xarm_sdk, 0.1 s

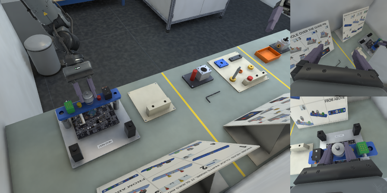R 176 -459 996, 76 -13 -63, -17 -99 -1, 37. L 495 108 1239, 32 -68 -66, -84 -53 15, 94. Base. Camera 618 -595 1563, -45 43 -79, 62 78 7
right.set_servo_cartesian([176.5, -458.6, 995.9, -179.5, -50.6, -10.3])
right.set_gripper_position(335)
left.set_servo_cartesian([494.8, 107.5, 1238.5, 167.6, -47.4, -48.4])
left.set_gripper_position(850)
base.move(0.0, 0.0, 0.0)

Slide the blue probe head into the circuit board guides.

right.set_servo_cartesian([175.9, -458.8, 991.3, -179.8, -50.5, -9.9])
right.set_gripper_position(0)
left.set_servo_cartesian([494.9, 107.4, 1238.6, 167.6, -47.5, -48.4])
